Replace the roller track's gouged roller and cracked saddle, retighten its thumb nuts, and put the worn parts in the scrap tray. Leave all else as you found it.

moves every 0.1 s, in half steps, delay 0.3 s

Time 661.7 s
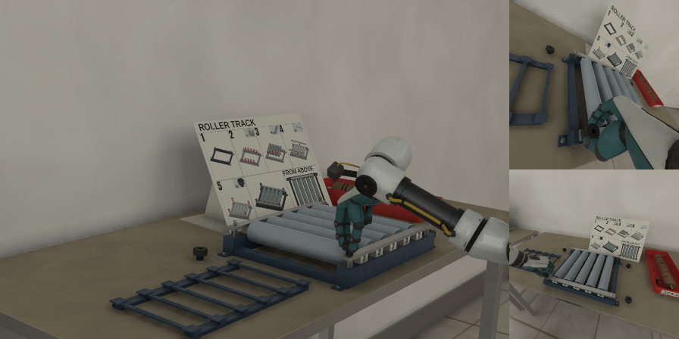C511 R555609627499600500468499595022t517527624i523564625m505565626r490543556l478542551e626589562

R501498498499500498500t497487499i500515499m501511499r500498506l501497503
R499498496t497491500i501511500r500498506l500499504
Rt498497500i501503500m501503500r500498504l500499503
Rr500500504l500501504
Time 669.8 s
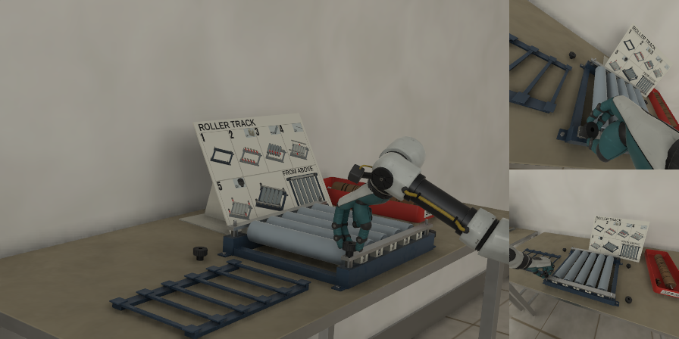C511 R556609627499600500446500584019t510529623i525565626m503562624r490543555l478542550e631591566

Rt516548471i494468484m502478487
hold
hold
hold
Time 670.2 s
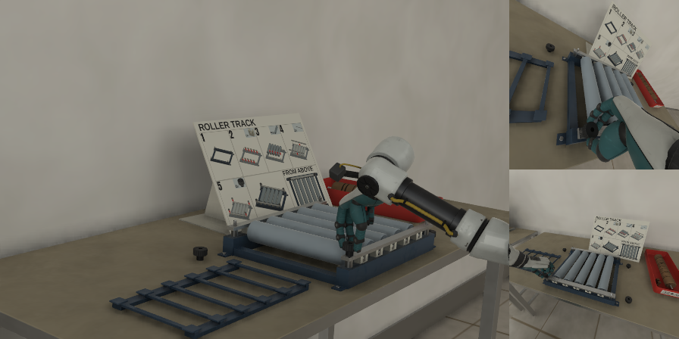C511 R556609627500600500468500595019t510529623i525565626m503562624r490543555l478542550e626589563

Rt506527490i497481494m501489495
R495494497t498500500i500499500m500501500
Rt497498500i500501500m500503500
Rt498497500i500503500m500505500
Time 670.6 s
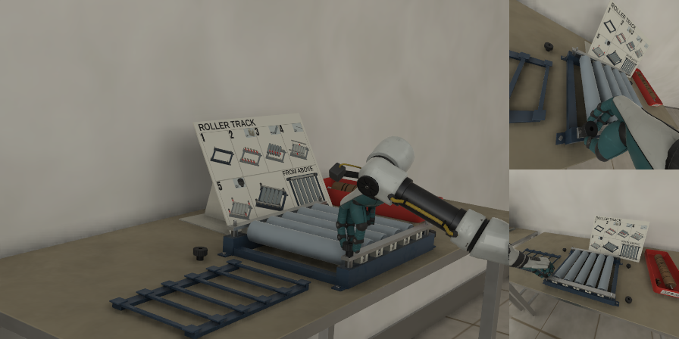C511 R556609627500600500468500595019t515529624i524567626m504561624r490543555l478542550e626589562

Rt500490499i500509499m500511500r500499502l500499501
Rt502486499i499513499m501517500r500498506l500498505
Rt502490500i499508499m502513500r500499504l500499504
R501498498t502497501i499502500m502505501r500497504l501498504
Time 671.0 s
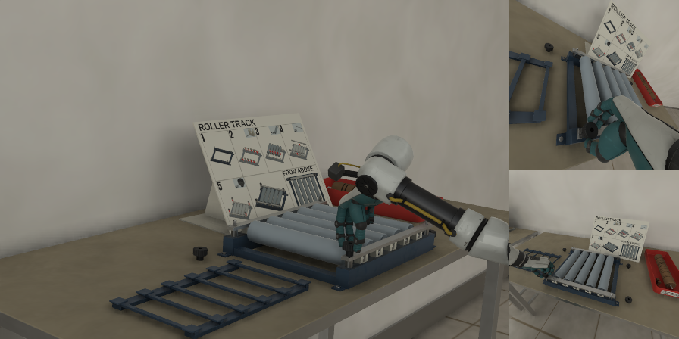C511 R556609627500600500468500595027t512525624i525569626m503566624r490543555l478542550e626589563

Rm502499501r500499505l501499504
Rl501499504
R501496498500492500500t500501500r500501503
R501496498500478500500t500501500r500500502
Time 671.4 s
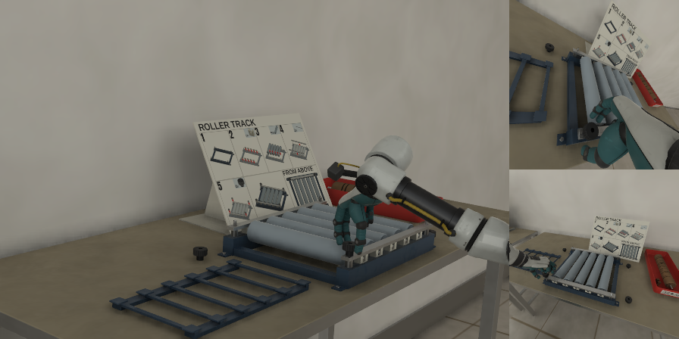C511 R555609627500600500468500595050t515514624i524579625m505579625r490540561l479539555e626589563

R501496498501458502500l500500501
R501498498501438502500
R502496499501426502500
R501496498500420500500
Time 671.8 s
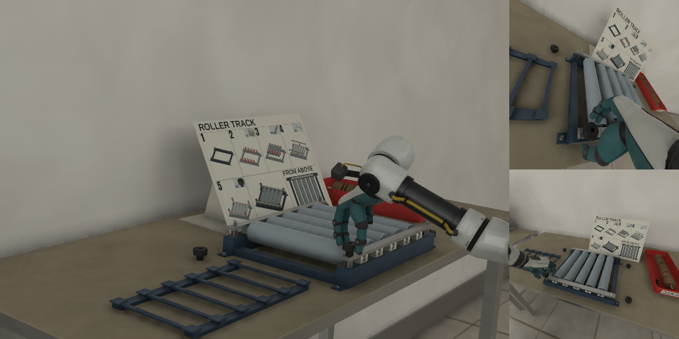C511 R555609627500600500460501592047t515515624i524578625m506578626r490540565l479539559e627590563

R499496498500418500500
R499496498500418500500
R499496498500420500500
R501496498498420501500
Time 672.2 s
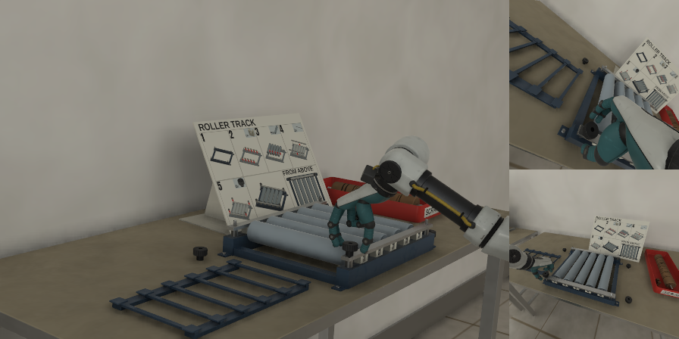C511 R556609627500600500422500563047t515516624i524578625m506578626r490540566l479539559e634592570

R501496498498420501500
R501496498498420501500
R499496498499420502500
R499496498498418501500
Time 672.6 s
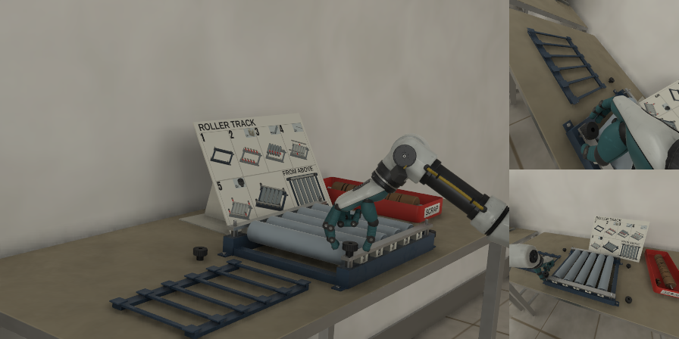C511 R556609627501600500401501514047t515516624i524578625m506578626r490540566l479539559e640591584

R499496498498418501500
R499496498500420500500
R499496498500420500500
R499496498500420500500
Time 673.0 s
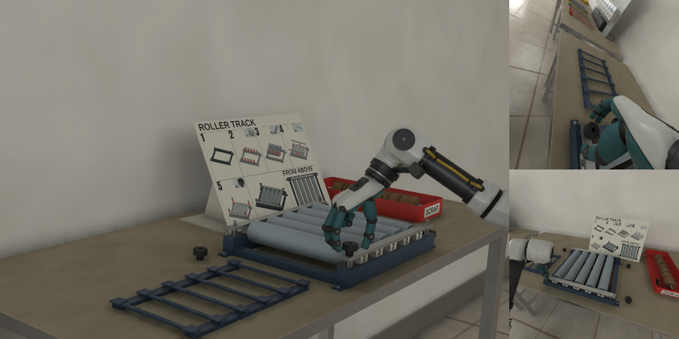C511 R556609627500600500408500462047t515516624i524578625m506578626r490540566l479539559e641586598

R501496498498428501500
R501496498498442501500
R501496498500462500500
R501496496500480500500
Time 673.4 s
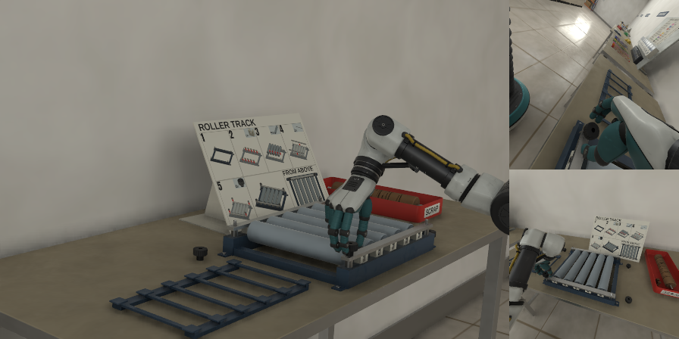C511 R555609627500600500439500421047t515516624i524578625m506578626r490540566l479539559e632579604

hold
R501496498
hold
Rt500505500i500495500m500495500
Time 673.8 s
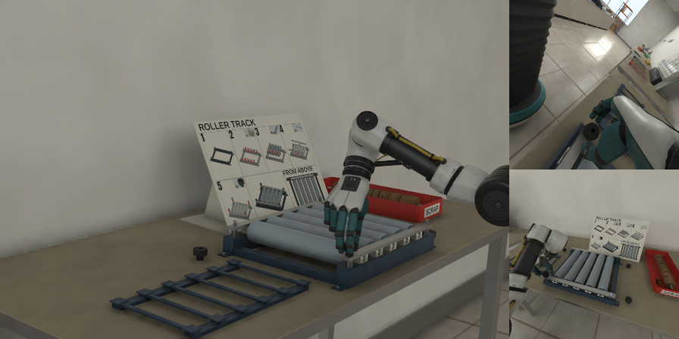C511 R555609627500600500459500409047t515516624i524578625m506578626r490540566l479539559e624575605

hold
Ri500495500m500494500
Rt500504500i500495500m500494500
Rt500504500i500495500m500494500
Rt500504500i500495500m500494500
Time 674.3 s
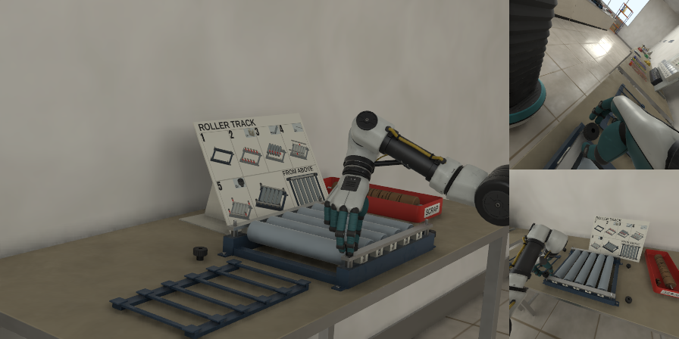C511 R555609627500600500459500409040t515519624i524574625m506574626r490540566l479539559e624575605

Rt500504500i500495500m500494500
Rt500504500i500495500m500499499
Rt499500500i500495500m500500499
Rt500510498i499496499m500493498
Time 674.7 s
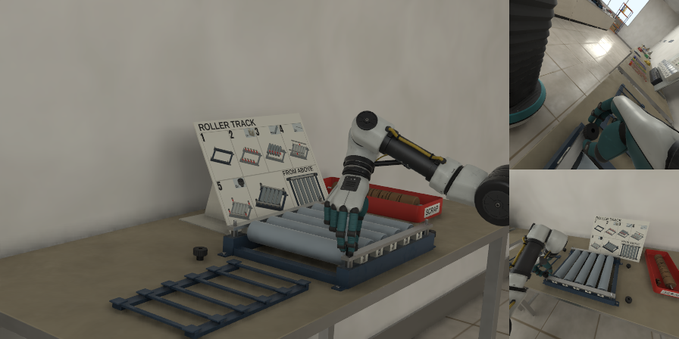C511 R555609627500600500459500409029t515523624i524568625m506568626r490540566l479539559e624575605

Rt503530489i498486495m499483493r500501498l500501498
Rt505540482i497481492m499478490r500500497l501500497
Rt504538483l501500497
Ri497481493r500500497l501500497
Ri497480493r500500497
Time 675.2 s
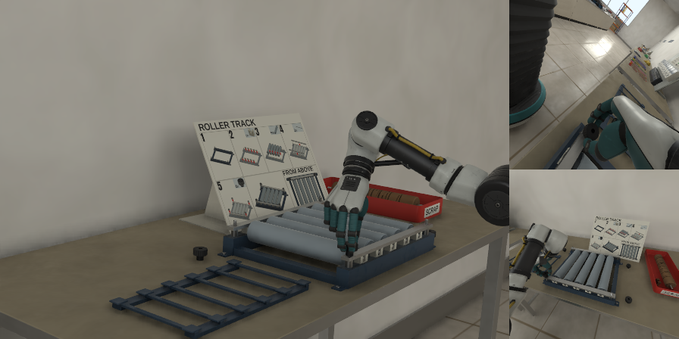C511 R555609627500600500459500409024t515526624i524565625m506566626r490540566l479539559e624575605

Rr500500497l500500498
Rr500500497l500500498
hold
R501496498500506500500r500501497l500501498
